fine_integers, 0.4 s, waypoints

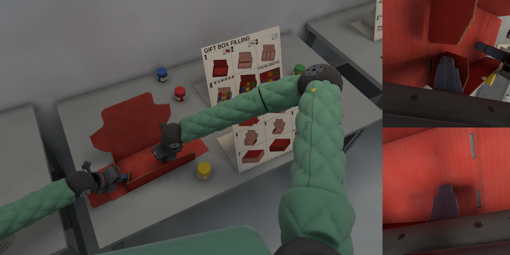R 694 -161 16, 18 17 -97, 21 -97 -14, 0. L 653 3 34, 26 -69 -67, 1 -69 72, 0. Base. Camera 66 -16 1076, 56 -23 -80, -34 -94 4
69450,-16090,1632,-29561,-2926,-2946,0,65281,251,3415,23194,1488,3053,0,0,0,0

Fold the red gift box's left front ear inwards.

69116,-16145,-309,-29537,-2955,-2648,0,65216,-5,3282,23188,1506,3045,22,0,25,-1
